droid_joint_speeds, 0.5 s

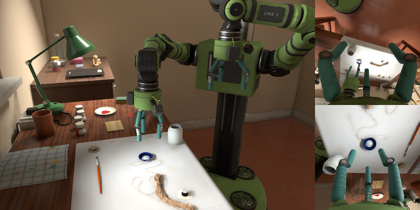R joints 107 2 -124 35 -54 82 -55, 639 -88 829, 8 1 -100, 99 -14 7, 62. L joints 127 25 -103 85 123 -97 58, 467 96 968, 0 0 -100, 0 100 0, 102. Torso joints 525. Camera 1219 287 1202, -80 -47 -37, -50 86 0

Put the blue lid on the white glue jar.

[-0.28, -0.16, -0.03, -0.34, -0.05, -0.04, -0.11, 0.32, 0.00, 0.00, 0.00, 0.00, 0.00, 0.00, 0.00, 0.00, 0.000]
